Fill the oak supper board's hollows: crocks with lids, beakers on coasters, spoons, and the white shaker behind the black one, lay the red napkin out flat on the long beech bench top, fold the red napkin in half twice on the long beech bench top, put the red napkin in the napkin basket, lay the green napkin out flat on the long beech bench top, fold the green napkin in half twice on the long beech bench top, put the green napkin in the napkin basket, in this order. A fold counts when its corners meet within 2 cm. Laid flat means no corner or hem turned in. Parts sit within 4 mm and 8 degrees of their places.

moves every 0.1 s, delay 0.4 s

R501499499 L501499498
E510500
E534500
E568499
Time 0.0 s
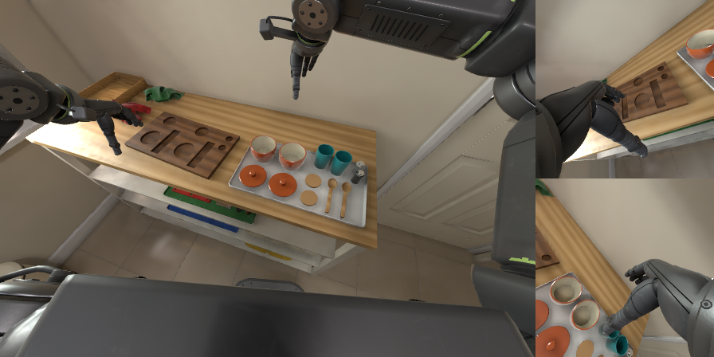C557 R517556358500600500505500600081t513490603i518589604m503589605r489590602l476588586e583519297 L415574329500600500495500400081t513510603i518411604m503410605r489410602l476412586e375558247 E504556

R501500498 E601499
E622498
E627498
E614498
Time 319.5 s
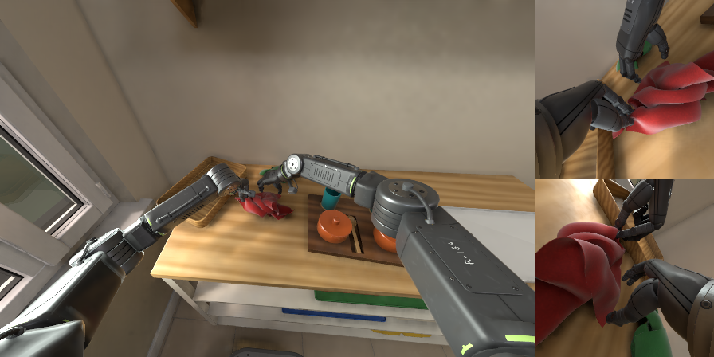C543 R503629373502598521402498522060t513503605i520576605m505575605r492534556l482533550e566567303 L478624359500600500482500402000t512467605i521460605m505458605r492464547l482465543e417595288 E504542

R496512496
R496513496
hold
R499505497
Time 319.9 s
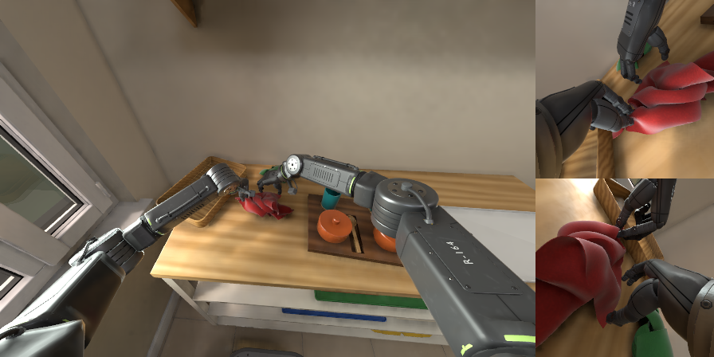C543 R502630373502598521402498522060t513503605i520576605m505575605r492534556l482533550e566568302 L478624359500600500482500402000t512467605i521460605m505458605r492464547l482465543e417595288 E504542

hold
hold
hold
hold
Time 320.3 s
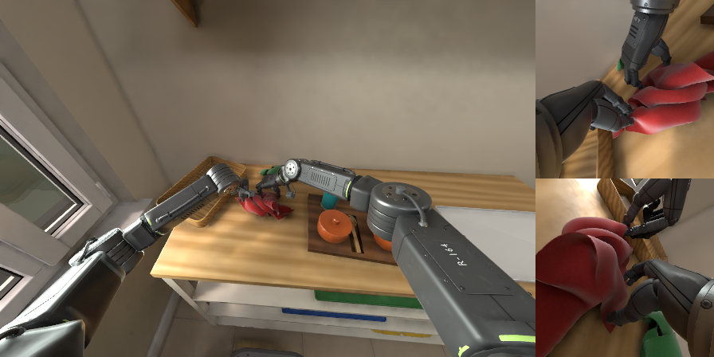C543 R501634372502598521402498522060t513503605i520576605m505575605r492534556l482533550e565570302 L478624359500600500482500402000t512467605i521460605m505458605r492464547l482465543e417595288 E504542

hold
R501500499
R501502499
R501503499
R500504499
R500504499
R500505499t500502500i500498500m500498500r500500499
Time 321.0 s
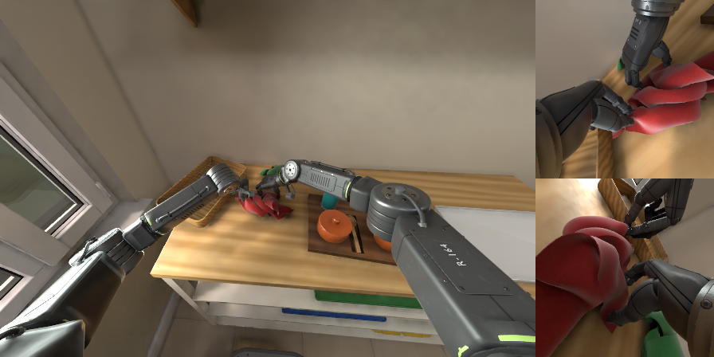C543 R501634372502598521402498522060t513503605i520576605m505575605r492534556l482533550e565570302 L478624359500600500482500402000t512467605i521460605m505458605r492464547l482465543e417595288 E504542

R501504500t500507500i500496500m500496500r500500498l500500498
Rt501511500i500494500m500494499r500500497
Rl501500498
R501503499t501507500m500497500r500500498l501500498
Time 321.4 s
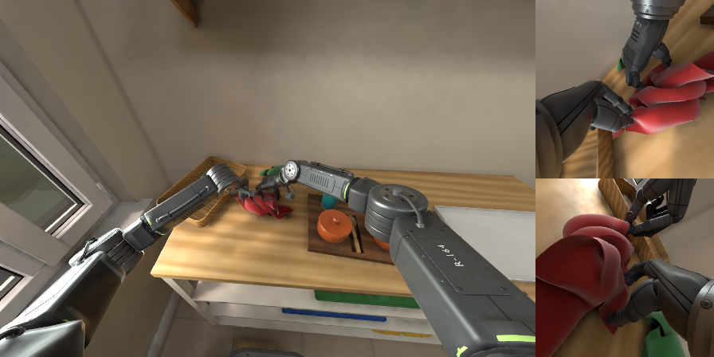C543 R501635373502598521402498522061t512502605i520575605m505575605r492534556l482533550e564571303 L478624359500600500482500402000t512467605i521460605m505458605r492464547l482465543e417595288 E504542

Ri500495500r500500498
Rt502503500r500500498l500500498
Rr500501499l500501499
Rt502502500
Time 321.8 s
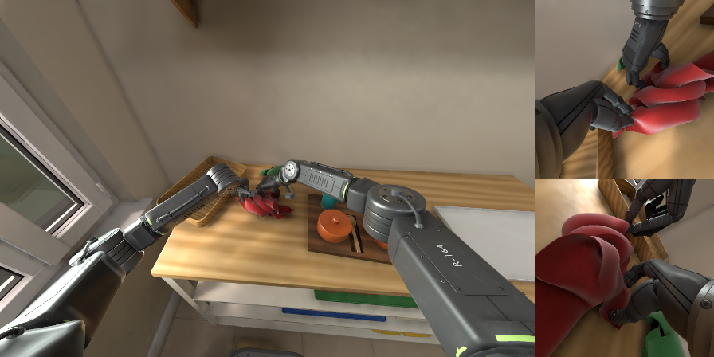C543 R501635373502598521402498522051t511507605i520573605m505569604r492534553l483533548e563571303 L478624359500600500482500402000t512467605i521460605m505458605r492464547l482465543e417595288 E504542

Rt502503500i500496500m500499500r500501501l500500501
Rt502508500i500494500m500496500
Rt502514499i500491500m500494499r499500499l500500499
Rt503523497i500487499m500490498r499500498
R501502498t504529492i499482497m500486496l500500498
R502502498t503523493i499482497m500487497r500501498l500500498
Ri499486498m500490498r500501498
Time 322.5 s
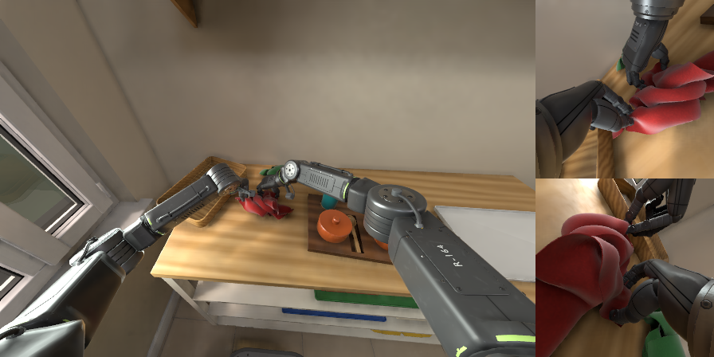C543 R501635373502598521402497522042t511512604i519568605m505565605r492535552l482533547e563571303 L478624359500600500482500402000t512467605i521460605m505458605r492464547l482465543e417595288 E504542

R502501498t500502500m500494500r500501498l500501498
Rt499497502i500497500m500498501r500501498
R501502499t499495503i501498500m500499501
Rt499494503i501499501m500500501l500501499
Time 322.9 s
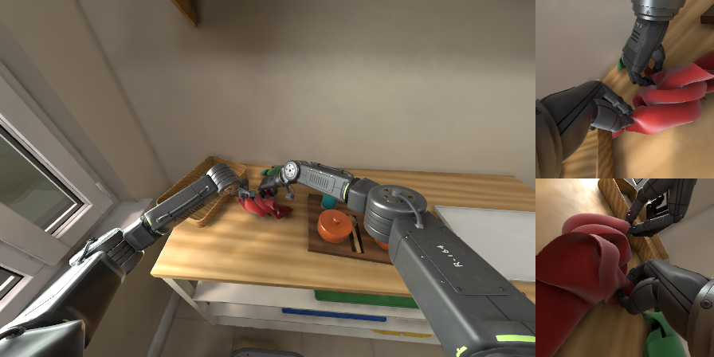C543 R501635373502598521402497522000t515539598i518551603m505550601r491535549l482534544e564571302 L478624359500600500482500402000t512467605i521460605m505458605r492464547l482465543e417595288 E504542

Rt499494503i501500502l500501500
Rm500501501r500500501l500500501
R502503498t499496501i501503501m500502501r500499502
Rt499495501i501506501m500504501r500498503l501498503
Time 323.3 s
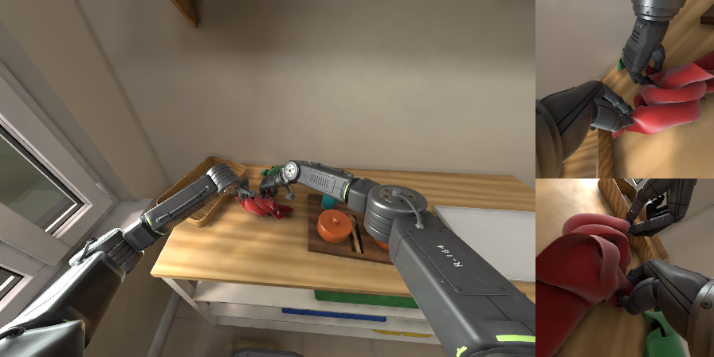C543 R501635373502598521402497522002t514534601i519548603m505549603r491536547l482535543e564571302 L478624359500600500482500402000t512467605i521460605m505458605r492464547l482465543e417595288 E504542

R502503498t499494501i501507501m500505501r500499504l501499503
Rt500494501i501507502m500504501r500499503l501499505
Rt500494502i501508502l500499504
Rt500499501i501503502m500498500r500499504l500499503
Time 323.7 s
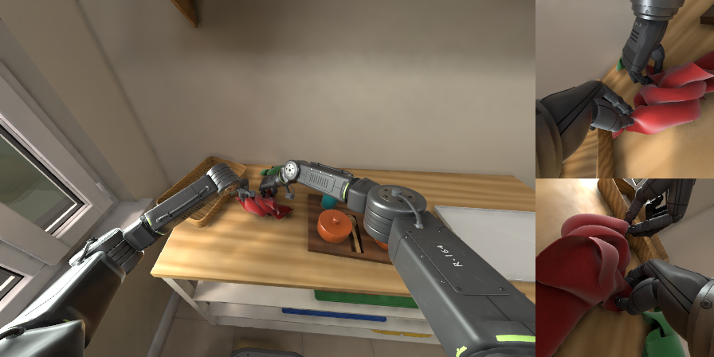C543 R501635373502598521402497522009t513529603i519548604m505551604r492535549l482534544e564571302 L478624359500600500482500402000t512467605i521460605m505458605r492464547l482465543e417595288 E504542

Rt501504499i500502501
R501502499t502514496i500496499m500493497r500501500l500501499
Rt503522492i499492497m499490496r500500497l501500498
Rt502520492i499491497m499491496l501500498
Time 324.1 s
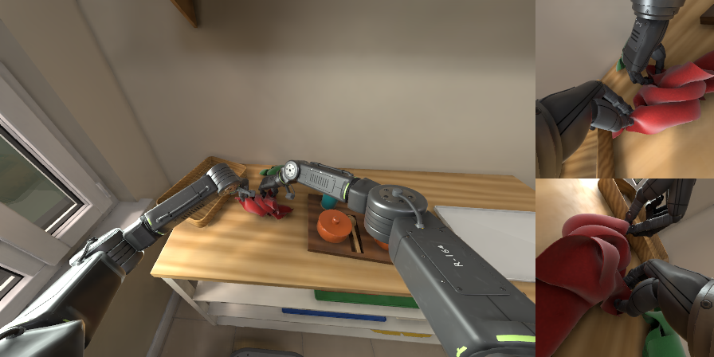C543 R501635373502598521402497522014t512526604i519551604m505554605r492534553l482533549e564571302 L478624359500600500482500402000t512467605i521460605m505458605r492464547l482465543e417595288 E504542

Rt502517492i499491497m500492497r500500498l501500498
R501502498t502518491i499490497m500492497r500500498l500500498
Rt502519490i498489496m500491496r500500498
Ri498488496m499490496r500500498l500500498
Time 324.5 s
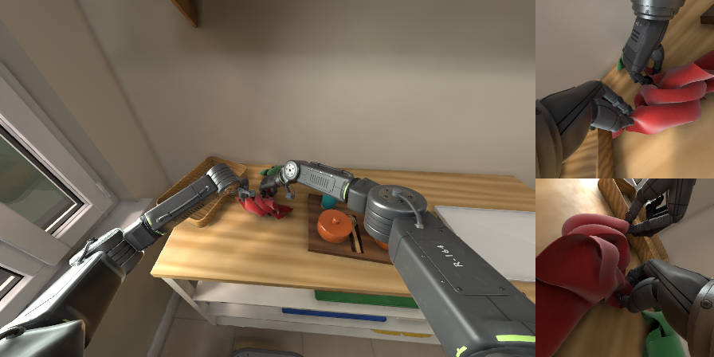C543 R501635373502598521402497522000t514536602i519548603m505548603r492534552l482533548e564571302 L478624359500600500482500402000t512467605i521460605m505458605r492464547l482465543e417595288 E504542

Rt502520490r500500498
Rm499490495r500501498l500501498
Rt502521489i498487495m500490495
Rr500501499
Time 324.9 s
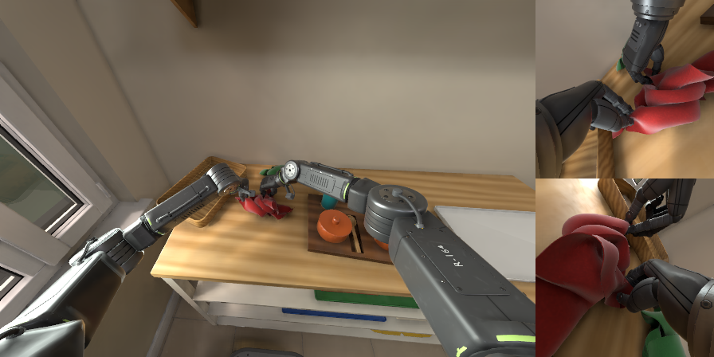C543 R501635373502598521402497522000t514536602i519548604m505547603r492534550l482533546e564571302 L478624359500600500482500402000t512467605i521460605m505458605r492464547l482465543e417595288 E504542

Rr500501499l500501499
Rt502522489
hold
Rm498489495r499501499
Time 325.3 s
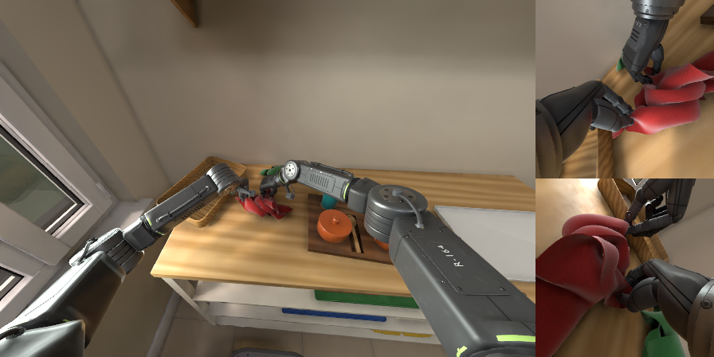C543 R501635373502598521402497522000t514536602i519547604m506546604r492534548l482534544e564571302 L478624359500600500482500402000t512467605i521460605m505458605r492464547l482465543e417595288 E504542

R501502498m498489494
R502498497i498486494 L500495499500501500500
R503491494 L500490498500502500500e496491504
R504481490500501499500 L500482495500504500500e491483506
R505470485500502498500t501518491i497488495m501494497 L500477491500505500500e486477507
R506464479500503498500t500515493i497489496m501496498 L499474485500506500500e482474505
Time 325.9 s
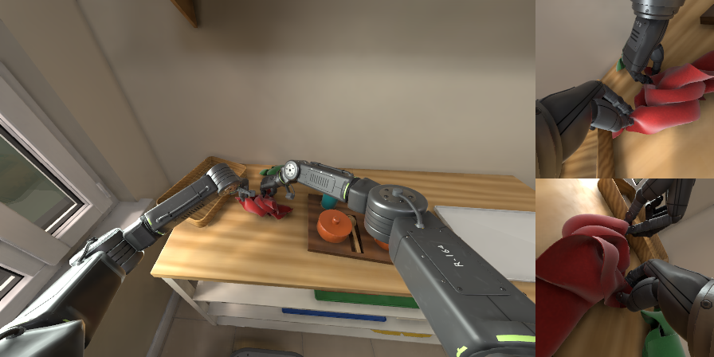C543 R501635373502598521402497522000t514537602i519548605m503545604r491536547l482535543e564571302 L478624359500600500482500402000t512467605i521460605m505458605r492464547l482465543e417595288 E504542

R507463472499503498500t500518491i496488495m501495497 L498474479500506500500e480473503
R506466466499503499500t501520489i496486494m500493496 L498477474500506500500e479474500
R506470461498503500500t501522488i497485494 L498480471500506500500e479475498
R504474458 L499483469499506500500e479476496
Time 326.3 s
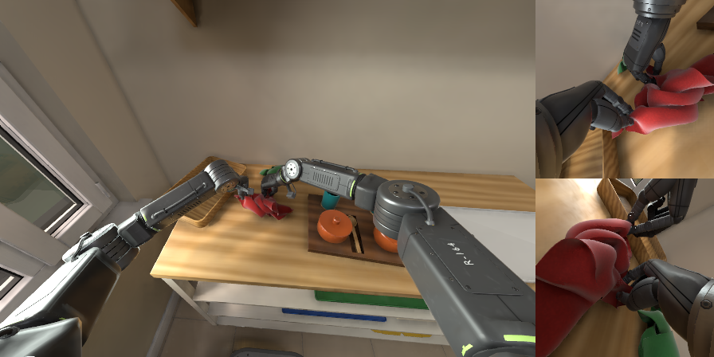C543 R502629370503598521403498523000t515538602i521548605m504542602r491536547l482535543e571564302 L478619357500600500478500403000t512467605i521460605m505458605r492464547l482465543e413589289 E504542

R503477457498503500500 L499485468499506500500e480476496
R502479456m500493496 L499485467499506500500e481476495
R502480455498503500500i495484493 L499485466499505500500e482476495
R502480455 L499485467499505500500e483476494
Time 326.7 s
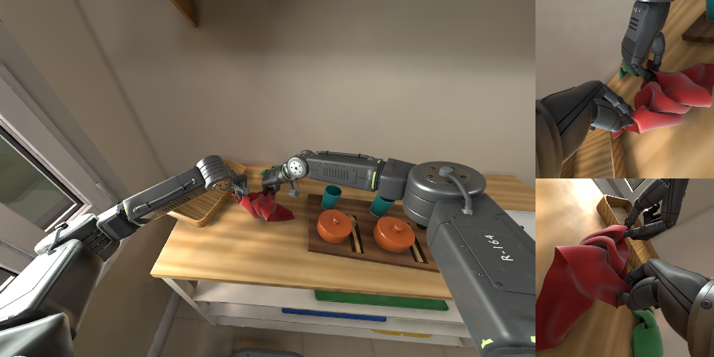C543 R504619360505598521404500526000t515538602i520548605m504542602r491536547l482535543e580553301 L477612350500600501471501404000t512467605i521460605m505458605r492464547l482465543e406581288 E504542

R503480455499503501500 L499486467499505500500e484476494
R503482455 L499486467499505500500e485476494
R502483456499502500500 L499487467499505500500e486476494
R502483455498502500500 L499486467500506500500e487476493
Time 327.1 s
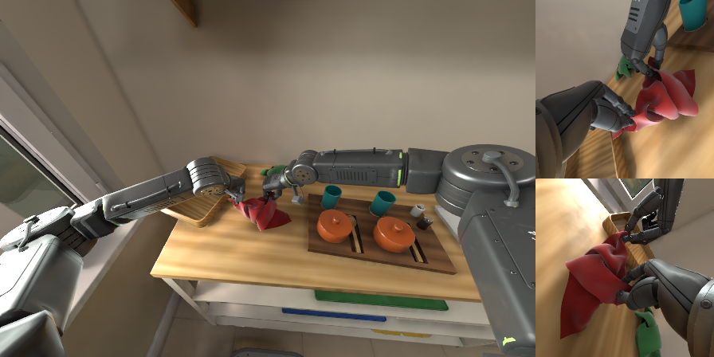C543 R505613347506598519404500529000t515539602i520549606m502540601r491536547l482535543e587543298 L477608340500600500466500406000t512467605i521460605m505458605r492464547l482465543e400573287 E504542

R502482455498503500500 L499486468500506500500e489476493
R502481456 L499486468499505500500e489477493
R501482458499502500500 L499487469499505500500e491478493
R501485465499502500500 L499489474e492481494
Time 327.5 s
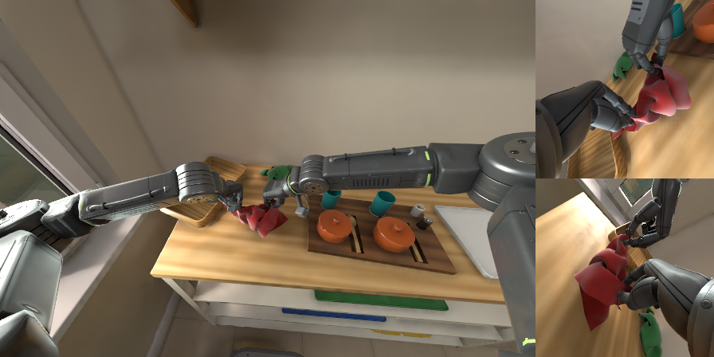C543 R506607334506598519405499531000t514539602i518549606m502540601r491536547l482535543e592538294 L477603330500600500461500408000t512467605i521460605m505458605r492464547l482465543e395566285 E504542

R501488473 L499491480499503500500e494485495
R501493483 Le498491498
L500497493
R500498496t501514493i500487495m502498499
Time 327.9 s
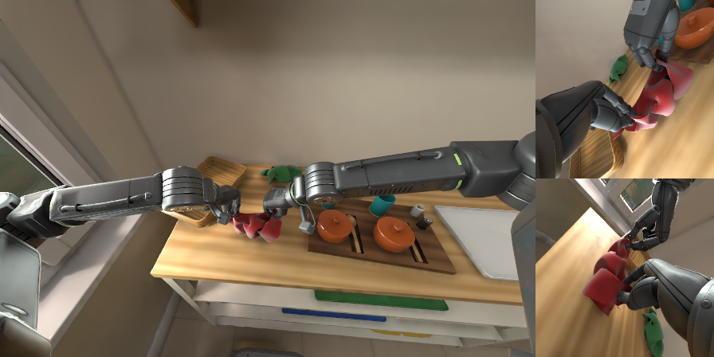C543 R507602321506598518406500534000t514539602i518549606m502540601r491536547l482535543e596534291 L477600321500600500456500410000t512467605i521460605m505458605r492464547l482465543e392559282 E504542

Rt500506497i500491497m503502501
hold
Ri498491497
hold
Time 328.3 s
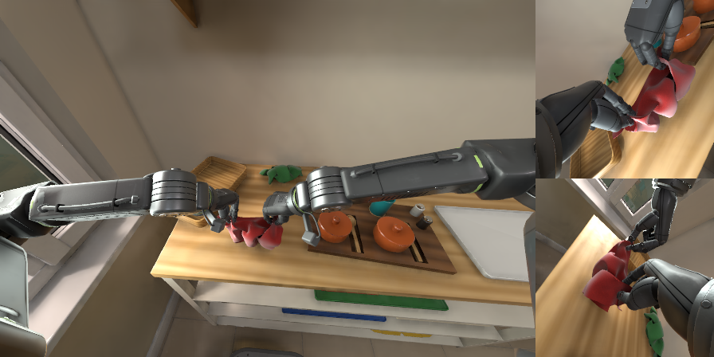C543 R507599316506598517406500535000t514539602i518549606m502540601r491536547l482535543e597533290 L477597317500600500454500411000t512467605i521460605m505458605r492464547l482465543e391556282 E504542

hold
hold
B498500500
B489500500
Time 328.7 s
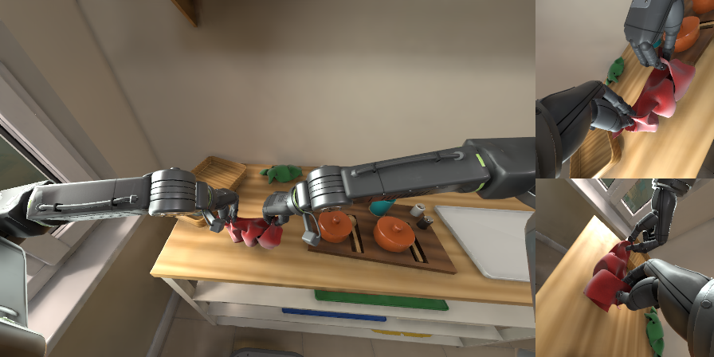C543 R507599315506598517406500535000t516538602i520549606m505541602r491536547l482535543e597533290 L477597317500600499454499411000t512467605i521460605m505458605r492464547l482465543e391556281 E504542

B474501500
B459501500
B449501500
B444502501
B447502501
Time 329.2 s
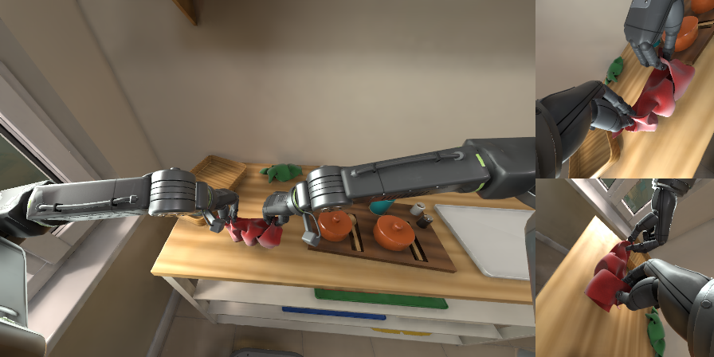C544 R507599314506599516406500535000t517538602i520549606m505541602r491536547l482535543e597532287 L476598316500600499454499411000t512467605i521460605m505458605r492464547l482465543e391556279 E504542

B455501500
L501502505500500500500 B468501500
L502501504 B484501500
hold
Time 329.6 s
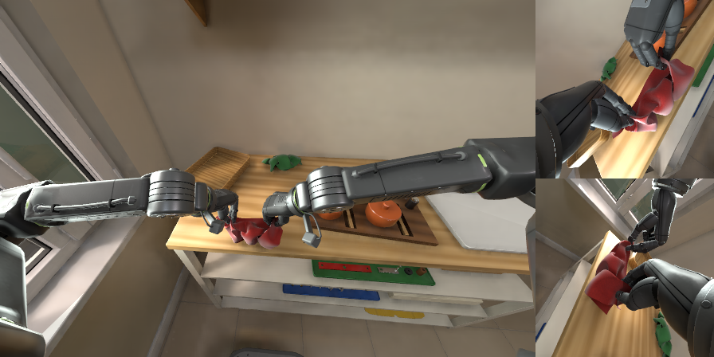C543 R507598316506598517406500535000t517538602i521549606m505541602r491536547l482535543e597533291 L477597317500600500454500411000t512467605i521460605m505458605r492464547l482465543e391556283 E504542

hold
hold
hold
hold
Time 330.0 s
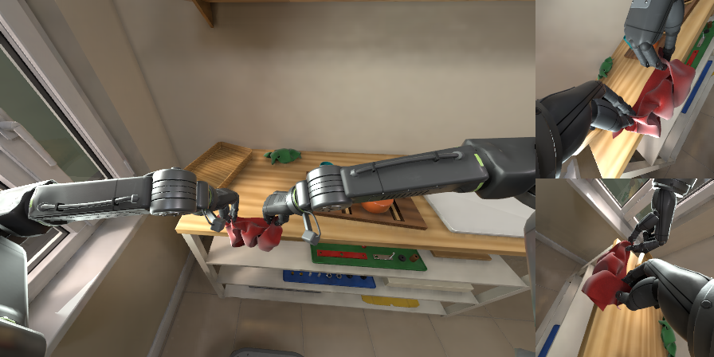C543 R507599316506598517406500535000t517538602i521549606m505541602r491536547l482535543e597533291 L477597318500600500454500411000t512467605i521460605m505458605r492464547l482465543e391557283 E504542

hold
hold
hold
hold
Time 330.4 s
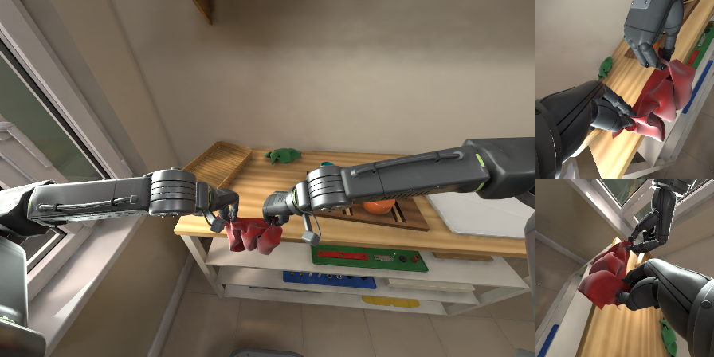C543 R507599315506598517406500535000t517538602i521549606m505541602r491536547l482535543e597533290 L477597317500600500454500411000t512467605i521460605m505458605r492464547l482465543e391556281 E504542

hold
hold
hold
hold
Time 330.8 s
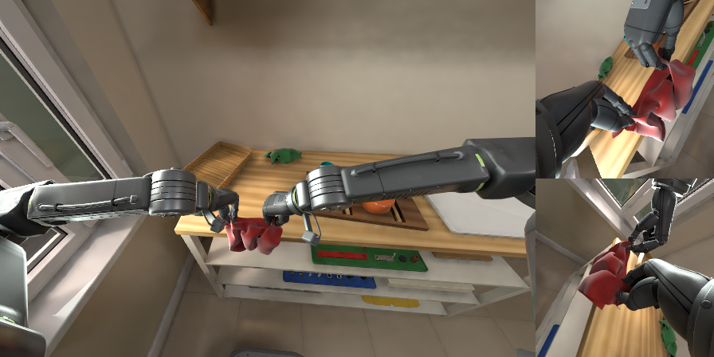C543 R507599315506598517406500535000t517538602i521549606m505541602r491536547l482535543e597533290 L477597317500600500454500411000t512467605i521460605m505458605r492464547l482465543e391556281 E504542

hold
hold
B495500500
B482500500
B469500500
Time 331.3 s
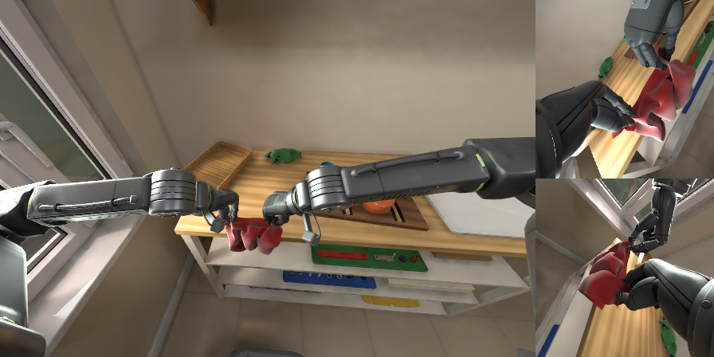C543 R507599315506598517406500535000t517538602i521549606m505541602r491536547l482535543e597533290 L477597317500600500454500411000t512467605i521460605m505458605r492464547l482465543e391556282 E504542

B465500500
B472500500
hold
hold
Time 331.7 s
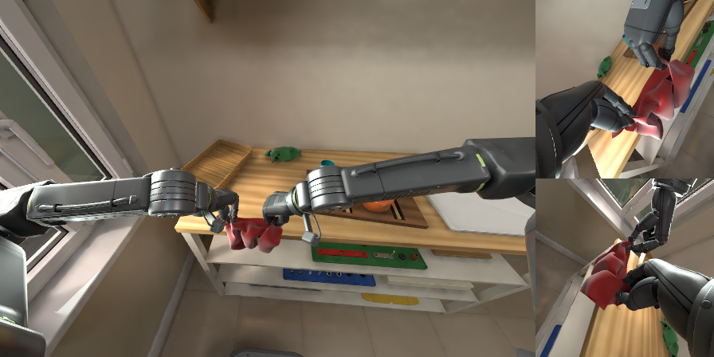C544 R507599314506598516406500535000t517538602i521549606m505541602r491536547l482535543e597532287 L477598316500600499454499411000t512467605i521460605m505458605r492464547l482465543e391556279 E504542

hold
hold
hold
hold
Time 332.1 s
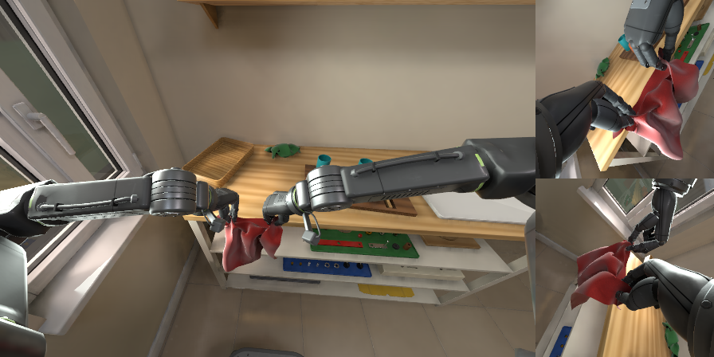C543 R507598316506598517406500535000t517538602i521549606m505541602r491536547l482535543e597533292 L477597318500600500454500411000t512467605i521460605m505458605r492464547l482465543e391557284 E504542

hold
hold
hold
hold
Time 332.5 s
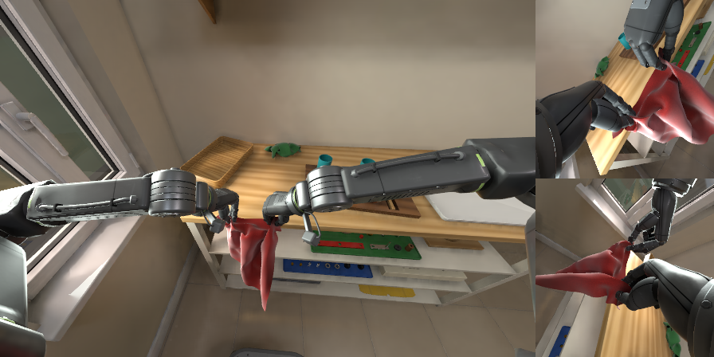C543 R507598315506598517406500535000t517538602i521549606m505541602r491536547l482535543e597533290 L477597317500600500454500411000t512467605i521460605m505458605r492464547l482465543e391556282 E504542

hold
hold
hold
hold
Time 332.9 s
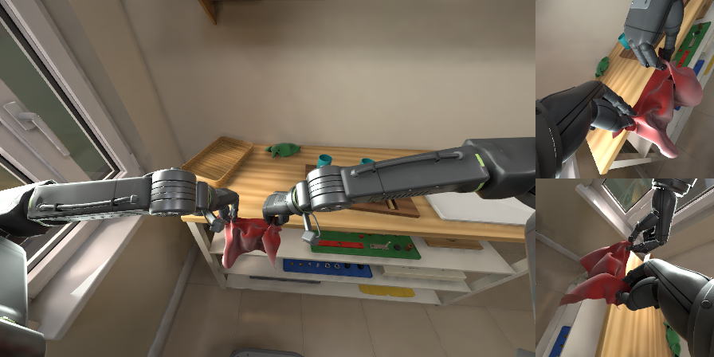C543 R507599315506598516406500535000t517538602i521549606m505541602r491536547l482535543e597533289 L477597317500600500454500411000t512467605i521460605m505458605r492464547l482465543e391556281 E504542

hold
hold
hold
hold
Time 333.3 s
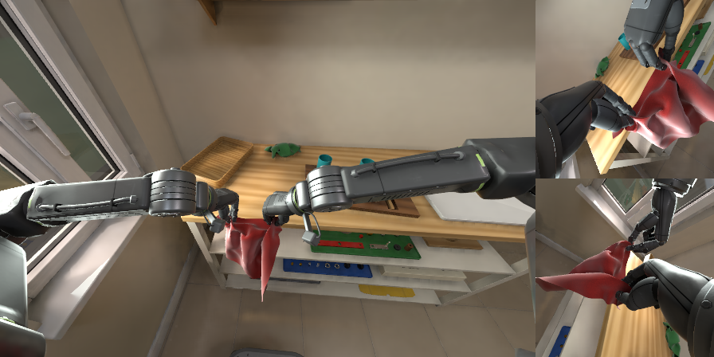C543 R507599315506598517406500535000t517538602i521549606m505541602r491536547l482535543e597533290 L477597317500600500454500411000t512467605i521460605m505458605r492464547l482465543e391556282 E504542

hold
hold
hold
hold
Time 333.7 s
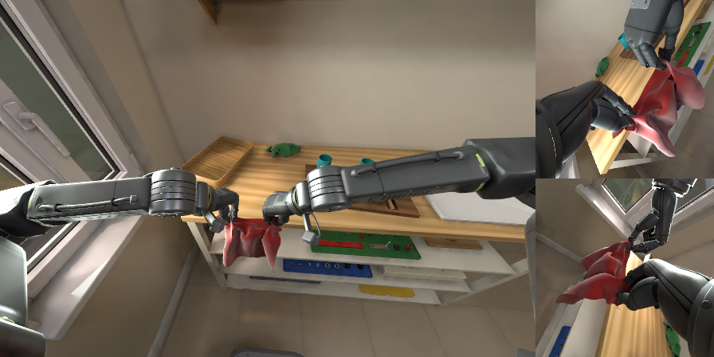C543 R507599315506598517406500535000t517538602i521549606m505541602r491536547l482535543e597533290 L477597317500600500454500411000t512467605i521460605m505458605r492464547l482465543e391556282 E504542

hold
hold
hold
hold
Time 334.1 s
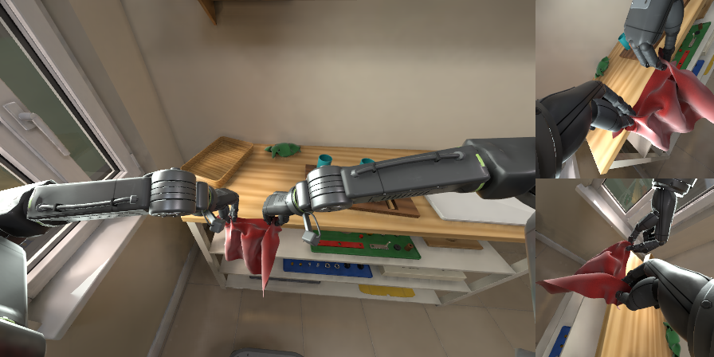C543 R507599315506598517406500535000t517538602i521549606m505541602r491536547l482535543e597533290 L477597317500600500454500411000t512467605i521460605m505458605r492464547l482465543e391556281 E504542

hold
hold
hold
hold
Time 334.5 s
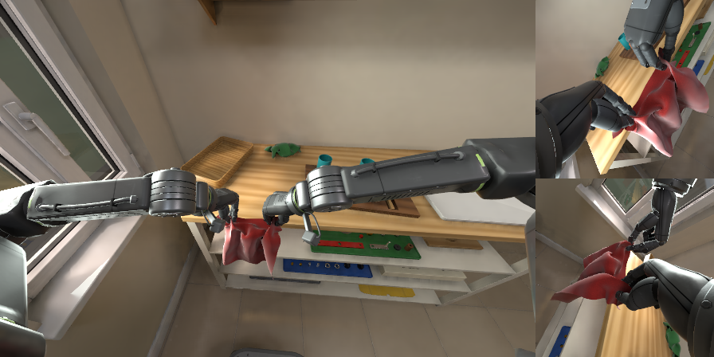C543 R507599315506598517406500535000t517538602i521549606m505541602r491536547l482535543e597533290 L477597317500600500454500411000t512467605i521460605m505458605r492464547l482465543e391556282 E504542

hold
hold
hold
hold
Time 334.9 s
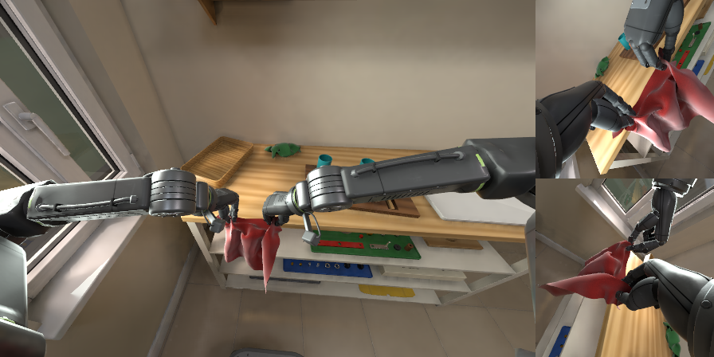C543 R507599315506598517406500535000t517538602i521549606m505541602r491536547l482535543e597533290 L477597317500600500454500411000t512467605i521460605m505458605r492464547l482465543e391556282 E504542

hold
hold
hold
hold
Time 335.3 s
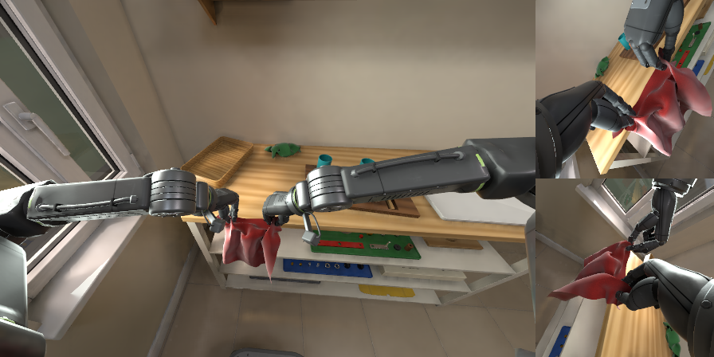C543 R507599315506598517406500535000t517538602i521549606m505541602r491536547l482535543e597533290 L477597317500600500454500411000t512467605i521460605m505458605r492464547l482465543e391556282 E504542

hold
hold
hold
hold
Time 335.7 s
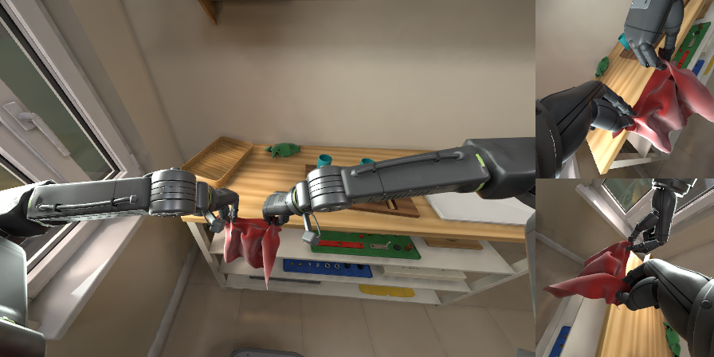C543 R507599315506598517406500535000t517538602i521549606m505541602r491536547l482535543e597533290 L477597317500600500454500411000t512467605i521460605m505458605r492464547l482465543e391556282 E504542

hold
hold
hold
hold
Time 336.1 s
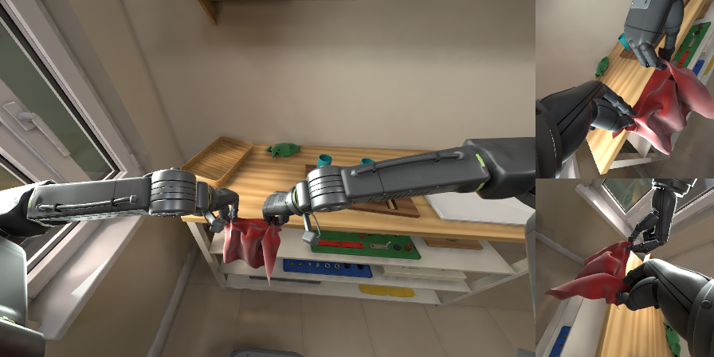C543 R507599315506598517406500535000t517538602i521549606m505541602r491536547l482535543e597533290 L477597317500600500454500411000t512467605i521460605m505458605r492464547l482465543e391556282 E504542

hold
hold
hold
hold
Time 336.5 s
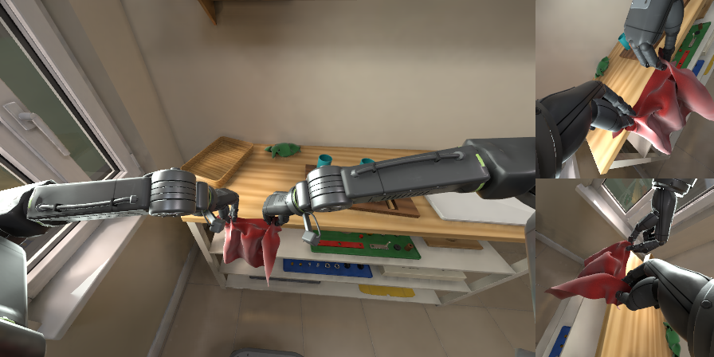C543 R507599315506598517406500535000t517538602i521549606m505541602r491536547l482535543e597533290 L477597317500600500454500411000t512467605i521460605m505458605r492464547l482465543e391556282 E504542

hold
hold
hold
hold
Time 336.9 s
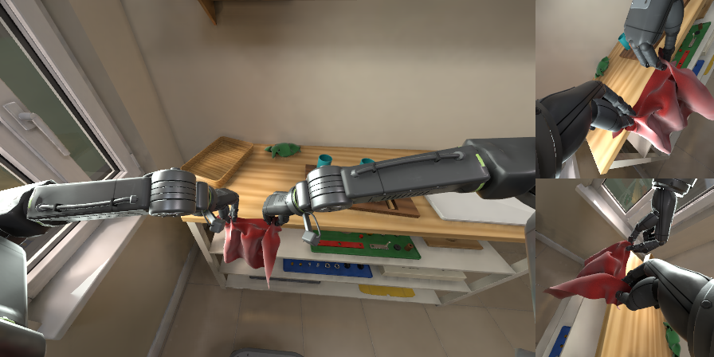C543 R507599315506598517406500535000t517538602i521549606m505541602r491536547l482535543e597533290 L477597317500600500454500411000t512467605i521460605m505458605r492464547l482465543e391556282 E504542

hold
hold
hold
hold
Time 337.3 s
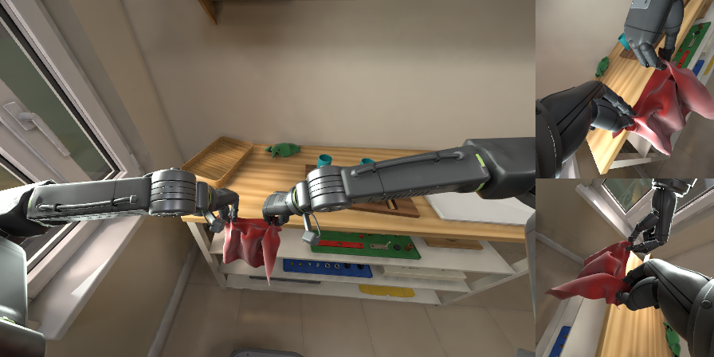C543 R507599315506598517406500535000t517538602i521549606m505541602r491536547l482535543e597533290 L477597317500600500454500411000t512467605i521460605m505458605r492464547l482465543e391556282 E504542

B501500500
B508501500
B521503500
B534505500
B542506500
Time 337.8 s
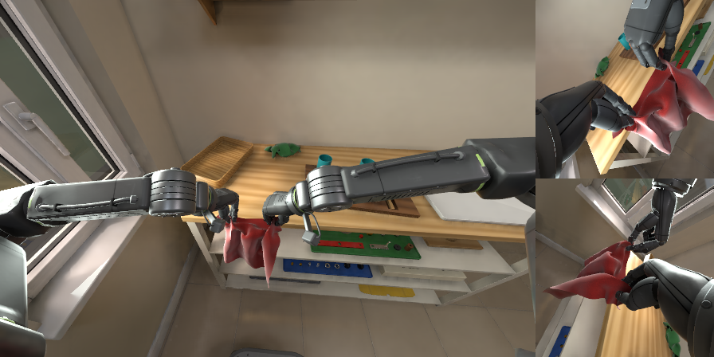C543 R507599315506598517406500535000t517538602i521549606m505541602r491536547l482535543e597533290 L477597317500600500454500411000t512467605i521460605m505458605r492464547l482465543e391556282 E504542

B544506500
B541506500
B532505500
B520503500
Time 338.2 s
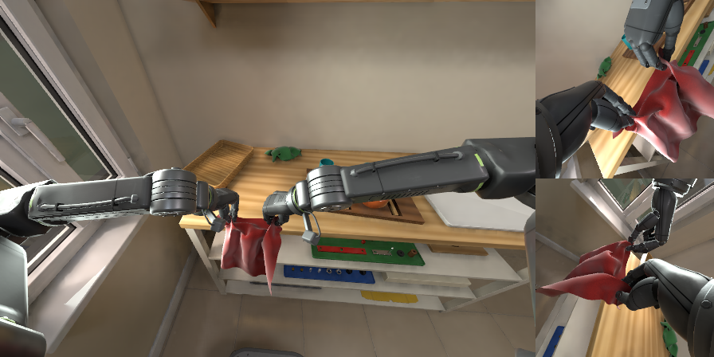C543 R507599316506598517406500535000t517538602i521549606m505541602r491536547l482535543e597533291 L477597318500600500454500411000t512467605i521460605m505458605r492464547l482465543e391557283 E504542

hold
hold
hold
hold
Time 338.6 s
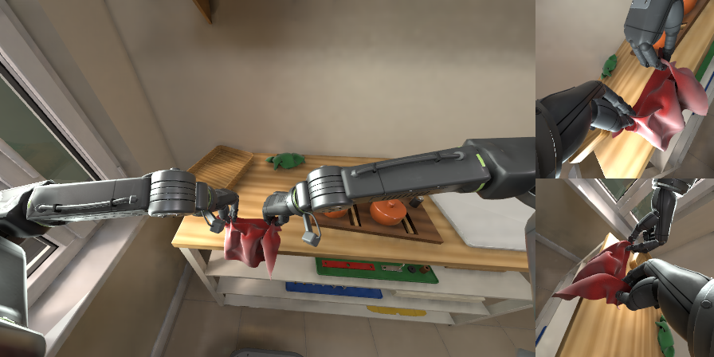C544 R507599314506598516406500535000t517538602i521549606m505541602r491536547l482535543e597532288 L477598316500600499454500411000t512467605i521460605m505458605r492464547l482465543e391556279 E504542

hold
hold
hold
hold
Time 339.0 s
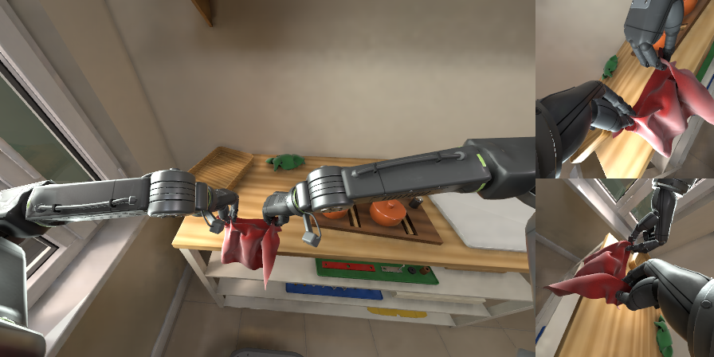C543 R507598315506598517406500535000t517538602i521549606m505541602r491536547l482535543e597533291 L477597317500600500454500411000t512467605i521460605m505458605r492464547l482465543e391556282 E504542

hold
hold
hold
hold
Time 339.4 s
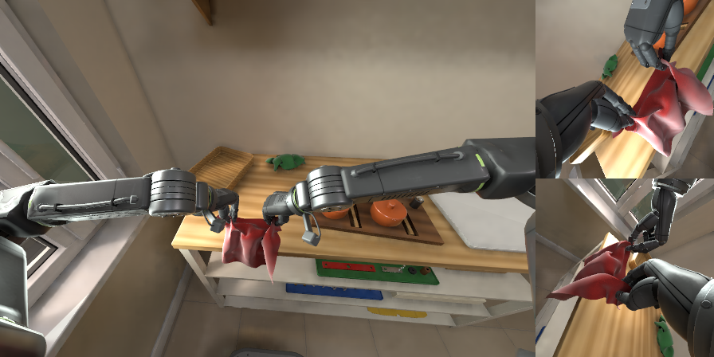C543 R507599315506598517406500535000t517538602i521549606m505541602r491536547l482535543e597533290 L477597317500600500454500411000t512467605i521460605m505458605r492464547l482465543e391556281 E504542

hold
hold
hold
hold
